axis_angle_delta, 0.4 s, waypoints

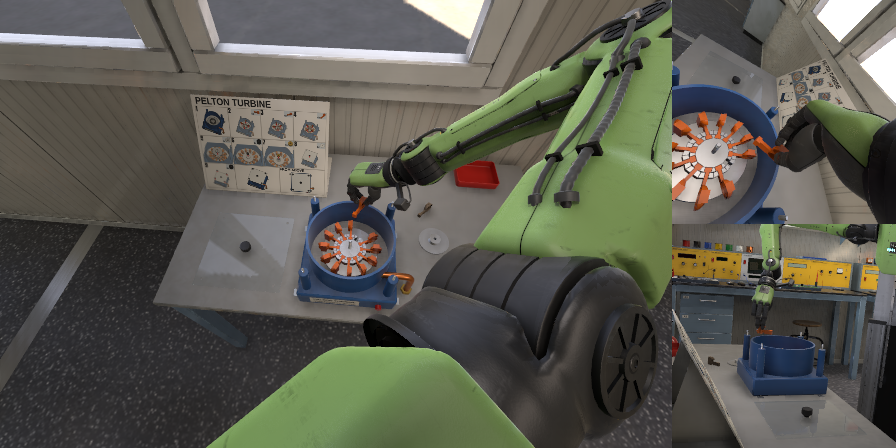R 415 -364 207, 8 -8 -99, 92 39 4, 7, tips 16 37 124, 24 60 125, 6 58 125, -10 44 55. Base. Head -37 57. Camera 105 -43 781, 43 -33 -84, -61 -80 0

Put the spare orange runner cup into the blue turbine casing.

position: -2.0 0.5 -1.4; rotation: -0.69 0.70 0.19 2.8; gripper: 0.0; thumb: 0.1 1.2 -0.3; index: -0.1 -0.6 -0.2; middle: -0.1 -0.6 -0.2; ring: 0.0 0.0 0.0
base: 0.0 0.0 0.0
